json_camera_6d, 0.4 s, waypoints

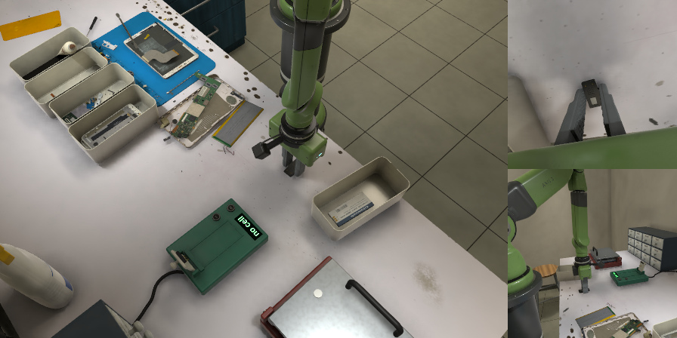R 84 -1 920, 2 52 85, -70 -60 38, 23. Camera 1533, -2 -52 -85
{"arm": {"position": [0.084, -0.001, 0.920], "rotation": [-0.713, 0.605, -0.355, -0.701, -0.602, 0.383], "gripper": 0.023}}

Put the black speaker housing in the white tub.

{"arm": {"position": [0.084, 0.000, 0.920], "rotation": [-0.713, 0.605, -0.354, -0.701, -0.602, 0.382], "gripper": 0.015}}
